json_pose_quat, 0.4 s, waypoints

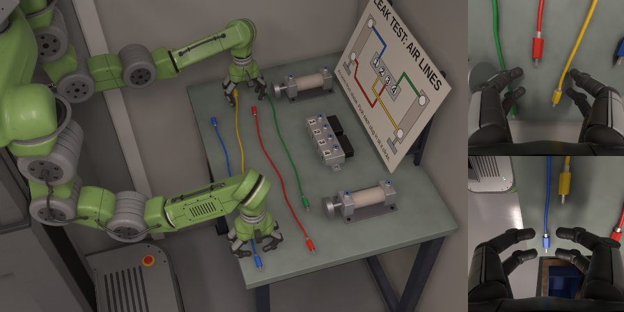R 468 -304 40, 0 0 -100, 100 0 0, 28, tips 18 -22 130, 18 22 131, -18 22 131, -18 -22 131. L 591 241 24, 0 0 -100, -100 0 0, 72, tips 18 44 146, 18 -44 146, -18 -44 147, -18 44 147. Base. Camera 308 -1031 1316, 11 63 -77, 97 -25 -6
{"right": {"position": [0.468, -0.304, 0.040], "rotation": [0.002, 0.708, 0.707, -0.001], "gripper": 0.028, "thumb": [0.018, -0.022, 0.130], "index": [0.018, 0.022, 0.131], "middle": [-0.018, 0.022, 0.131], "ring": [-0.018, -0.022, 0.131]}, "left": {"position": [0.591, 0.241, 0.024], "rotation": [0.001, -0.707, 0.707, -0.001], "gripper": 0.072, "thumb": [0.018, 0.044, 0.146], "index": [0.018, -0.044, 0.146], "middle": [-0.018, -0.044, 0.147], "ring": [-0.018, 0.044, 0.147]}, "base": [0.000, 0.000, 0.000]}

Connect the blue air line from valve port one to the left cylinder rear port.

{"right": {"rotation": [0.001, 0.708, 0.707, -0.001], "thumb": [0.018, -0.022, 0.131]}, "left": {"position": [0.474, 0.162, 0.039], "rotation": [-0.002, -0.705, 0.710, 0.001], "thumb": [0.018, 0.043, 0.146], "index": [0.018, -0.043, 0.146], "middle": [-0.018, -0.044, 0.146], "ring": [-0.018, 0.044, 0.146]}}
